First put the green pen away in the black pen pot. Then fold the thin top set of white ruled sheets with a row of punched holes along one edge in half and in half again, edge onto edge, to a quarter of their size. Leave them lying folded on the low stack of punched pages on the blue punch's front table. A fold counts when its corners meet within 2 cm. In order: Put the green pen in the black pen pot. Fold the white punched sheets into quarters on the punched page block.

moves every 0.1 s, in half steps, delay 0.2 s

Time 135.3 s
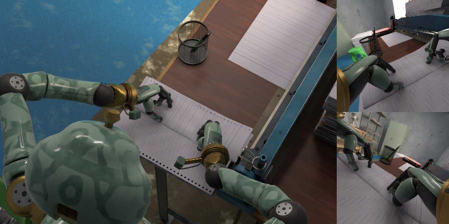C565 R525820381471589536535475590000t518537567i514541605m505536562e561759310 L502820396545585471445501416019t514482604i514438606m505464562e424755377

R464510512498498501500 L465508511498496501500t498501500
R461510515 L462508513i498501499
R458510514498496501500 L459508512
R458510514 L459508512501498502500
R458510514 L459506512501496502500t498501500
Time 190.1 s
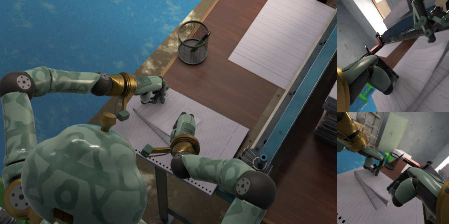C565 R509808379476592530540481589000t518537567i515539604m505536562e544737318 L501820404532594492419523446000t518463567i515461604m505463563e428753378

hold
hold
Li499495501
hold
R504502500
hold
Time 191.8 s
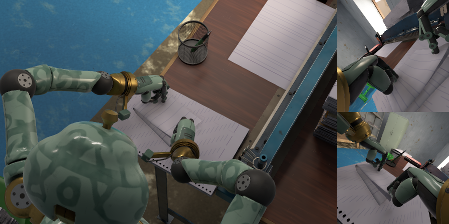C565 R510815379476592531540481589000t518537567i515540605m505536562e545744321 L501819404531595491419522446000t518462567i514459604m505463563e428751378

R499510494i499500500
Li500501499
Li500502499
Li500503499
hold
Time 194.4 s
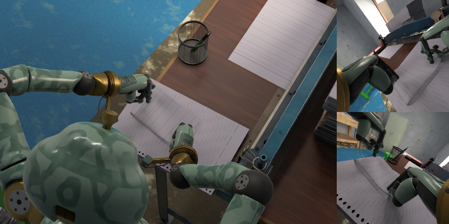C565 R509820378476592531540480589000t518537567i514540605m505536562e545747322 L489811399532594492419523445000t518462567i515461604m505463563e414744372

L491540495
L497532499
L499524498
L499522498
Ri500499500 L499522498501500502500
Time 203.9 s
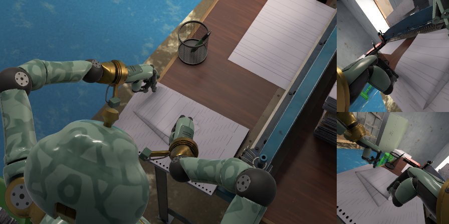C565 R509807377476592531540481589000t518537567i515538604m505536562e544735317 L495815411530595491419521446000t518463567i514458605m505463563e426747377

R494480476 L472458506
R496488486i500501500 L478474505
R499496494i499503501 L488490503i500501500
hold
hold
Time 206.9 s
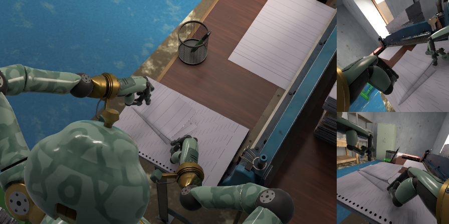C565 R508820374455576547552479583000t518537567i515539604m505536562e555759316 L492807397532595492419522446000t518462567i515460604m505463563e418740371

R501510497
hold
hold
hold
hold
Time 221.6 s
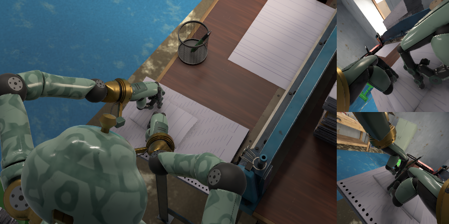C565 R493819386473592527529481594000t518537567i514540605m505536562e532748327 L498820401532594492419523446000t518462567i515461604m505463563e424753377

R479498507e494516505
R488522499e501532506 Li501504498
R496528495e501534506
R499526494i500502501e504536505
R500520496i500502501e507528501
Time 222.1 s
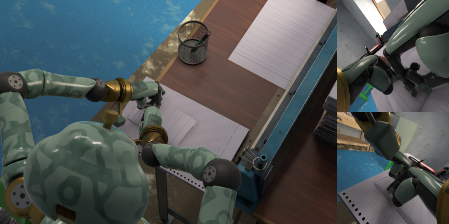C565 R489819388473592527529481594000t518537567i515538604m505536562e530751328 L498820401532594492419523446000t518462567i516465602m505463563e424752377

R500522496e503530503
R500524496i499502501
R499522498497500499500i499503501 Li500502499
R500510500
R504496498i499503501
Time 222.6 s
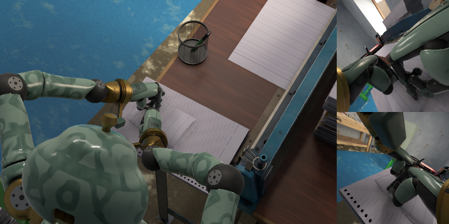C565 R489820388473592529529480593000t518537567i515539604m505536562e532754328 L498820400532595492419523446000t518462567i516466602m505463563e424753377

R515480494
R528468483
R544474467 Li499499500
R557486455i500499500
R561494451 Li499498501
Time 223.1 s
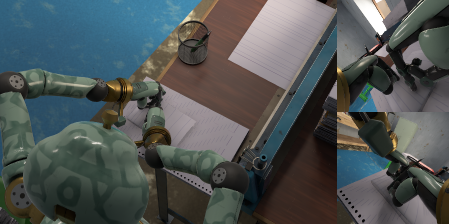C565 R494815386473592527529481594000t518537567i514542605m505536562e538748325 L499820401532594492419522446000t518462567i516469601m505463563e424752377

R556500453
R538516463
R520530476
R507532486
R501528493
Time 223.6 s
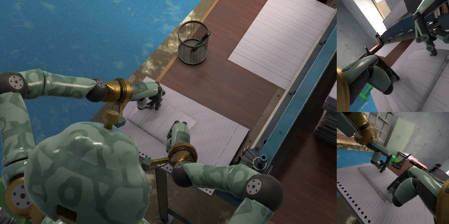C565 R507816375473592528529480594000t518537567i514540605m505536562e550748318 L498820401532595492419523446000t518462567i516467601m505463563e424753377

R498520496
R500518496
R501520497 Li499499501
hold
Li499499500
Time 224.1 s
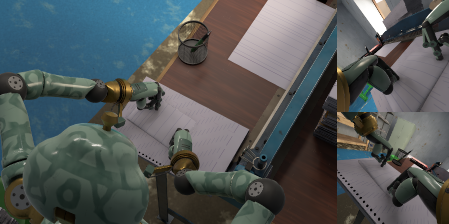C565 R507820374473592529529479593000t518537567i514540605m505536562e550751319 L498820400532595492419523446000t518462567i516466602m505463563e424753377

hold
Li499499500
Lt500499500i499498500
Li498497500
R498520496 Lt500499500i498497500
Li498496501
L503502501i498496501
R499520498 L503492501i497495501
L502478504i497495501
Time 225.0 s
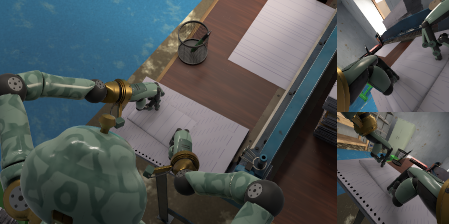C565 R507820374473592529530479593000t518537567i514540605m505536562e550751319 L498820400532595492419523446000t518464568i515465603m505463563e424753377

L496466511i497495501
L490462522i498496501
L483478536i499499500
L480502544i500499500
L486524532
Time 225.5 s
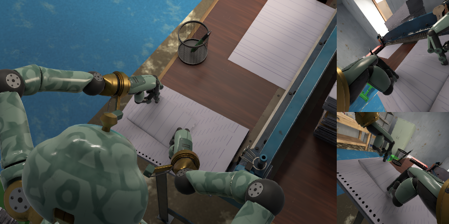C565 R508820375473592529530479593000t518537567i515539604m505536562e550751319 L496813404532595492419523446000t518463567i515461604m505463563e424746376

Ri500502501 L495536513i500499500
L499534503i500498501
Ri499503501 L500528500
L499522498i499496501
L499520498i499497501
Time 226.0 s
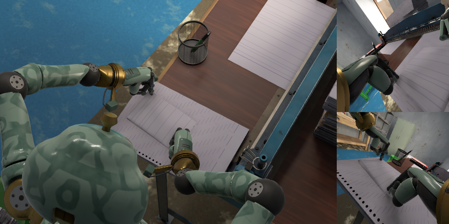C565 R508820375473592529530480593000t518537567i515539604m505536562e550751319 L494819410532594492419523446000t518463568i515462604m505463563e424753377

hold
Li499497501
Ri500499500 L503510501
L503500501
Ri500499500 L501478497i499498501
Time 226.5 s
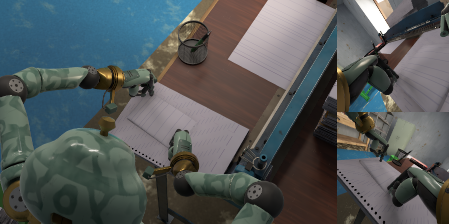C565 R507820374473592529529479593000t518537567i514542605m505536562e550751319 L493820410532594493419523446000t518463568i515460604m505463563e424754377

L498458490
L489468481
L483492472i500501500
L487518480
L495534494
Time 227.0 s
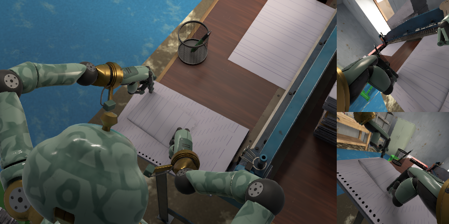C565 R508820375473592529530480593000t518537567i515539604m505536562e550751319 L492814407532595492419523446000t518463568i514458605m505463563e420747375

Ri499503501 L500534500
L500528500
L500520500
L497520499
L500520500
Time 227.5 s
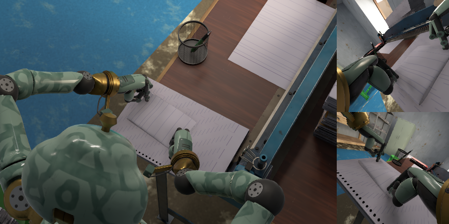C565 R507820374473592529529479593000t518537567i514540605m505536562e550751319 L490820405532594492419523446000t518463568i515460604m505463563e420753376

hold
Ri500499500 L501510502
L500496500
Ri500499500 L498476495i500501500
L494458487
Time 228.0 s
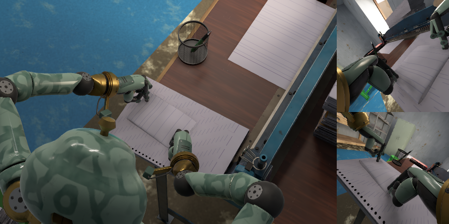C565 R507820374473592529529479593000t518537567i514541605m505536562e550751319 L490819405532594493419523446000t518463568i514459605m505463563e420752376

L489474481
L485502476
L489522485
Ri499503501 L496532495
L500532500
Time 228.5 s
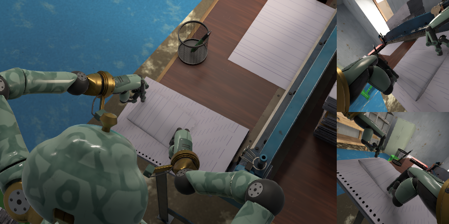C565 R508820375473592529530480593000t518537567i515539604m505536562e550751319 L487815401532595492419523446000t518463568i514460604m505463563e415749373

L500526500
L499520498
L499522498
hold
hold
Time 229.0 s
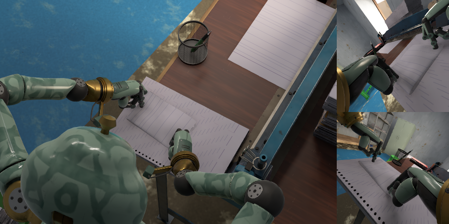C565 R507820374473592529529479593000t518537567i514542605m505536562e550751319 L487820401532594493419524446000t518463568i514460605m505463563e415753374

Ri500499500 L501522502
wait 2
Ri500499499 L502508504
Ri500498499 L502494504497502503500
L500476496497502503500
Ri500498499 L494464485
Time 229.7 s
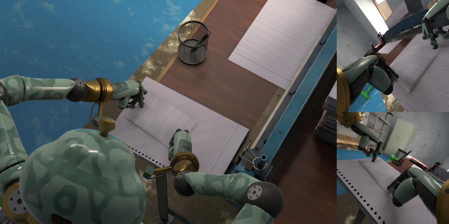C565 R507820374473592529530479593000t518537567i514541605m505536562e550751319 L487819401532594492419523446000t518463568i514460605m505463563e416751374

Ri500499500 L486482478
L482508475
L486524484
Ri499501501 L493530494498500501500
L499528498
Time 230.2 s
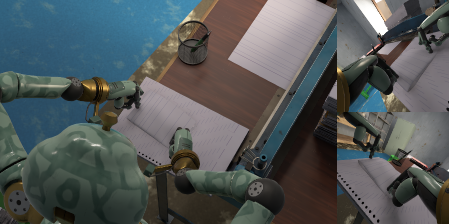C565 R508820375473592529530479593000t518537567i515539604m505536562e550751319 L484816397531595491418522446000t518463568i514460605m505463563e412749371

Ri499502500 L500524500
L498524501
L498524501
hold
hold
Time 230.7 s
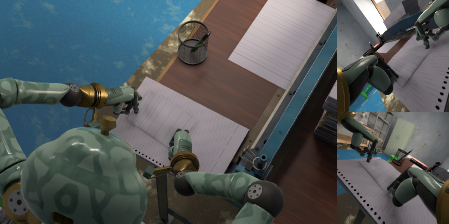C565 R507820374473592529529479593000t518537567i514541605m505536562e550751319 L484820397531595492418522447000t518463568i514460605m505463563e412752372

L499512503
L498500501
L495480494499500503500
Ri499501500 L492466486
Ri499501501 L489482481
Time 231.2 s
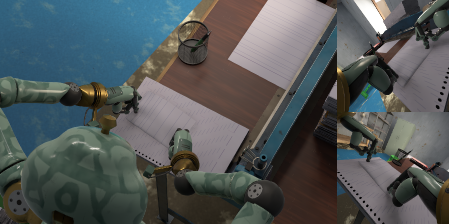C565 R508820375473592529530480593000t518537567i515538604m505536562e550751319 L483818397530595491418521446000t518463568i514459605m505463563e411749371

L489510481
Ri499503501 L492526488
Ri499504501 L497528497
L498526501
L500524500
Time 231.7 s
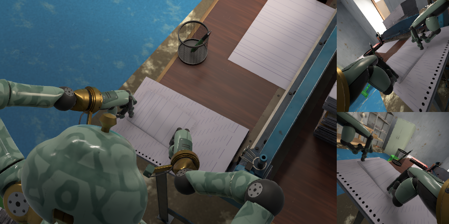C565 R508820375473592529530480593000t518537567i515539604m505536562e550751319 L480819394530595491418521446000t518463568i514460605m505463563e409750370

L498524501
R501520502
L499524503
Ri500499500
Ri500499500
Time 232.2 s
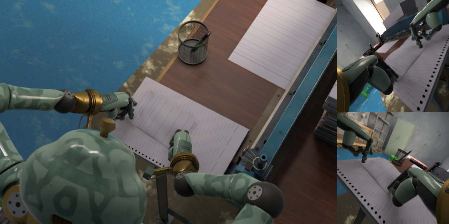C565 R507820374473592529529479593000t518537567i514543605m505536562e550751319 L481820393531595492418522447000t518463568i514460605m505463563e408752370

Ri500498499
Ri500498499
Ri500498499
Ri500497499
Li500499500
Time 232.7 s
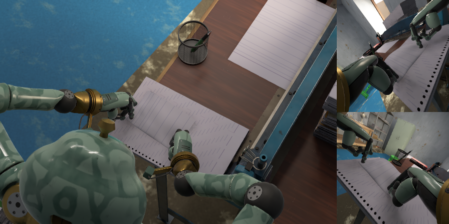C565 R507820374473592529529479593000t518537567i514542605m505536562e550751319 L481820393531595492418522447000t518463568i515460604m505463563e409752370

hold
R500514500i500496499
R500508500
R501498502 L496522500
R499484503i500497498 L496518500
R497468503 L496510500
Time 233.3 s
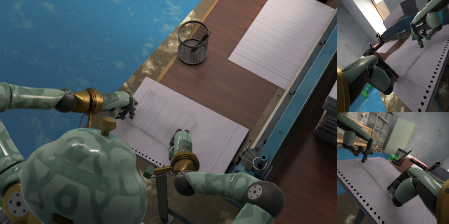C565 R508819374473592528529480594000t518537567i515539604m505536562e550750319 L481820394531595492418522447000t518463568i515461604m505463563e408752370

R497458503 L495500498i499498501
R498456496i499503501 L495486498
R500458489i499503502 L495470498
R500464480 L495454498
R501472473 L491448500
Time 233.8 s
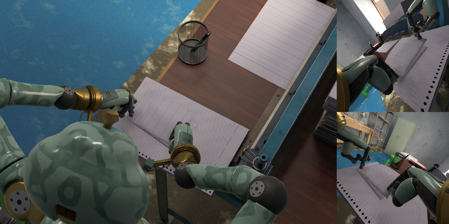C565 R507809374473592527529481594000t518537567i515540604m505536562e550740316 L480817395530595491418521446000t518463568i514459605m505463563e408747369

R503476468 L481450511
R504480470 L471458519i500501500
R503488477 L471472519
R502494484 L480482513
L489492505
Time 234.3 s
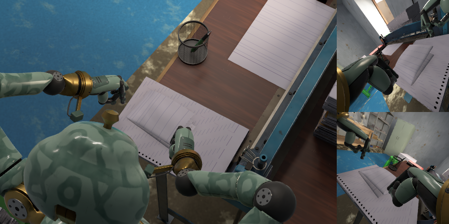C565 R508802367473592527529481594000t518537567i514541605m505536562e552734311 L475805398530595491418521446000t518463568i514459605m505463563e407737364

R500500496 L497498499
hold
hold
R499506507500502500500 L505504496
R496512521502504499500 L507512497503500501500
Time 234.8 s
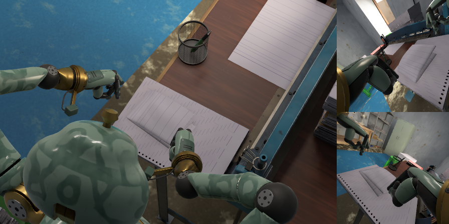C565 R508802367473592527529481594000t518537567i514541605m505536562e552733310 L473804400530595491418521446000t518463568i515460604m505463563e406737363

R494518536502506499500 L514520498504498500500
R492524545503508501500 L520526500504498500500
R494530540503508501500 L519530498504498500500
R498536525e489542525 L515534495
R501538508502502499500e499546518 L510534493
